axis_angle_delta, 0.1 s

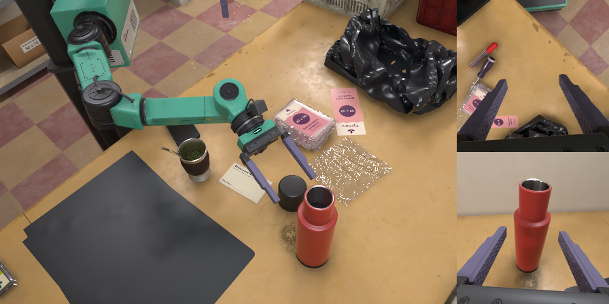R 569 -652 206, 51 -78 -36, -84 -54 0, 80. L 444 -78 270, 0 0 -100, 0 100 0, 80. Camera 517 -1057 856, -9 61 -79, 99 -1 -12

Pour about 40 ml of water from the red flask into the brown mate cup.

right position: 0.3 -0.4 -0.4
left position: 0.0 0.0 0.0; rotation: -0.81 -0.58 0.07 0.1
